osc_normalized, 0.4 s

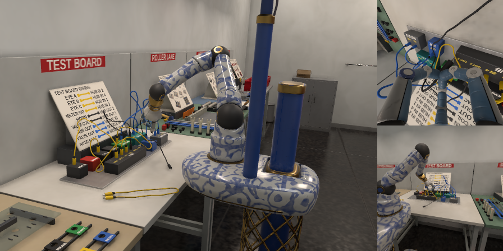R 494 -185 174, 36 -50 -78, 47 83 -32, 0, tips 0 -7 133, 6 3 129, -5 9 135. Base. Camera -198 1274 597, 31 -92 -25, -94 -33 5

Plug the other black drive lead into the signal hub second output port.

[0.365, 0.045, -0.238, -0.117, -0.083, 0.019, 0.96, 0.000, 0.000, 0.000, 0.000, 0.000, 0.000, 0.000, 0.000, 0.000, 0.000, 0.000, 0.000]
